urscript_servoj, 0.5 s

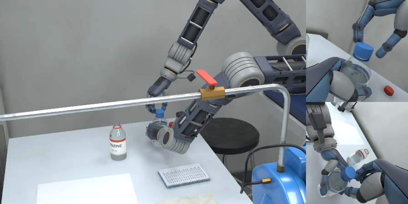R joints 11 37 4 114 104 14 -129, 726 -147 139, -1 -1 -100, 94 34 -1, 25, tips 13 21 104, 16 56 104, 3 61 105, -11 62 103. L joints 10 78 28 81 75 50 -75, 717 -148 63, -50 -80 -34, -85 53 -1, 34, tips 14 -15 103, 19 -60 104, 5 -64 105, -10 -70 102. Torso joints 580. Camera 1086 1294 787, -21 -90 -38, -97 24 -2
servoj([0.1925, 0.6372, 0.0729, 1.9896, 1.8181, 0.2476, -2.2482]) # right
rq_move(177) # right
set_thumb([0.013, 0.021, 0.104]) # right
set_index([0.016, 0.056, 0.104]) # right
set_middle([0.003, 0.061, 0.105]) # right
set_ring([-0.011, 0.062, 0.103]) # right
servoj([0.1725, 1.3577, 0.4829, 1.4170, 1.3007, 0.8777, -1.3089]) # left
rq_move(147) # left
set_thumb([0.014, -0.015, 0.103]) # left
set_index([0.019, -0.060, 0.104]) # left
set_middle([0.005, -0.064, 0.105]) # left
set_ring([-0.010, -0.070, 0.102]) # left
set_torso([0.580])

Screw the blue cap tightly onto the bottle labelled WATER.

servoj([0.2196, 0.7290, 0.0235, 1.7809, 1.0799, 0.6660, -2.0733]) # right
rq_move(112) # right
set_thumb([0.013, 0.011, 0.105]) # right
set_index([0.018, 0.069, 0.105]) # right
set_middle([0.004, 0.067, 0.105]) # right
set_ring([-0.011, 0.068, 0.102]) # right
servoj([0.1588, 1.3607, 0.4777, 1.4119, 1.2925, 0.8724, -1.2955]) # left
rq_move(197) # left
set_thumb([0.016, -0.050, 0.092]) # left
set_index([0.018, -0.043, 0.100]) # left
set_middle([0.004, -0.054, 0.102]) # left
set_ring([-0.010, -0.064, 0.102]) # left
